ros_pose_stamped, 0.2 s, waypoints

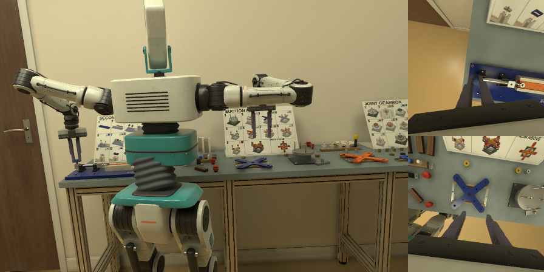R 369 -384 168, 0 0 -100, 23 -97 0, 60. L 204 546 78, 0 0 -100, 51 -86 0, 18. Base. Camera -1052 -458 434, 95 24 -18, 24 -97 -5
right_pose: {position: {x: 0.3689, y: -0.3838, z: 0.1678}, orientation: {x: 0.993, y: 0.114, z: -0.001, w: 0.000}}
right_gripper: {position: 0.0602}
left_pose: {position: {x: 0.2037, y: 0.5461, z: 0.0780}, orientation: {x: 0.965, y: 0.263, z: 0.002, w: 0.001}}
left_gripper: {position: 0.0179}
base: {forward: 0.0000, left: 0.0000, turn_left: 0.000}

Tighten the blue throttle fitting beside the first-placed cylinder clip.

left_pose: {position: {x: 0.2034, y: 0.5462, z: 0.0781}, orientation: {x: 0.965, y: 0.264, z: 0.002, w: 0.001}}
left_gripper: {position: 0.0329}
base: {forward: 0.0000, left: 0.0001, turn_left: 0.000}
